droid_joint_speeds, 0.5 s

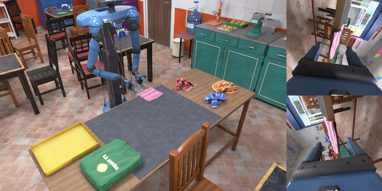R joints -46 -26 101 -89 -35 10, 413 -54 809, 96 17 -23, -23 0 -97, 80. L joints -44 -27 101 -89 -32 10, 414 62 810, 96 -17 -23, 23 0 97, 80. Torso joints 657. Base. Camera 1922 -1165 1981, -65 52 -56, 64 77 -3

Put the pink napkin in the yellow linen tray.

[0.06, 0.21, -0.59, -1.13, -0.25, 1.05, 0.15, 0.07, 0.21, -0.59, -1.18, -0.26, 1.09, 0.15, 0.000, 0.000, 0.000, 0.000]
